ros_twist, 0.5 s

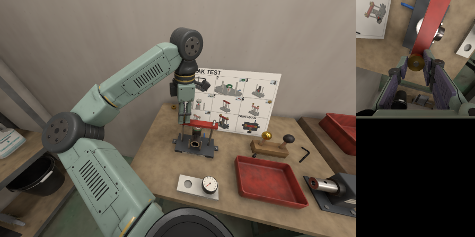R 607 71 168, 0 0 -100, -94 -34 0, 29. Base. Head 11 41. Camera 239 17 483, 74 15 -66, 20 -98 0

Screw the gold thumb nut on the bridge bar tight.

twist: {linear: {x: 0.000, y: 0.001, z: 0.000}, angular: {x: 0.00, y: 0.00, z: -1.49}}
gripper: {position: 0.001}
cmd_vel: {linear: {x: 0.000, y: 0.000}, angular: {z: 0.000}}
head: {pan: 0.00, tilt: 0.00}
